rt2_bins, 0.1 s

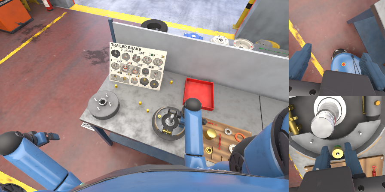R 365 -289 90, 0 -1 -100, 87 -50 0, 30. L 345 431 198, 26 10 -96, 34 -94 0, 94. Base. Camera 99 -12 879, 53 -9 -84, -17 -99 0

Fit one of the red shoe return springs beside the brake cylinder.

0 128 124 135 128 127 123 139 128 128 128 128 128 128 0 128 128 128
